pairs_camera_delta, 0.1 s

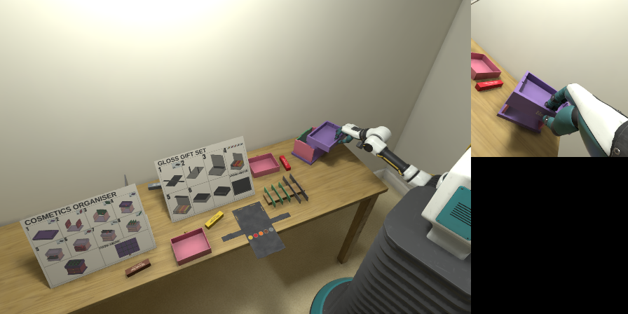R 518 -84 1553, -26 43 87, -57 -79 22, 2, tips 15 38 123, 24 54 126, 6 56 126, -10 43 56, -22 42 51. Base. Camera 1981, -2 -72 -69

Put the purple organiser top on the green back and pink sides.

position x=-23 y=-18 z=+18 rotation rx=+0.4 ry=-0.7 rz=+0.0 grip=-2 thumb thumb_x=+8 thumb_y=+37 thumb_z=-21 index index_x=-6 index_y=-22 index_z=-11 middle middle_x=-2 middle_y=-22 middle_z=-14 ring ring_x=+0 ring_y=+0 ring_z=+0 little little_x=+0 little_y=+0 little_z=+0 | base forward=+0 left=+0 turn_left=+0.0
